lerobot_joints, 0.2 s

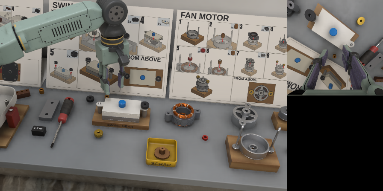R joints 2 103 83 68 81 101 84, 719 -373 105, 0 0 -100, -41 91 0, 40. Torso joints 578. Camera -65 -363 686, 78 -11 -62, -10 -99 5
{"j1.pos": 2.3, "j2.pos": 102.6, "j3.pos": 83.3, "j4.pos": 67.7, "j5.pos": 80.7, "j6.pos": 100.7, "j7.pos": 84.3, "grip.pos": 33, "t1.pos": 577.5}

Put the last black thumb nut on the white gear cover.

{"j1.pos": -2.2, "j2.pos": 103.3, "j3.pos": 84.4, "j4.pos": 68.6, "j5.pos": 79.6, "j6.pos": 99.9, "j7.pos": 57.9, "grip.pos": 33, "t1.pos": 577.6}
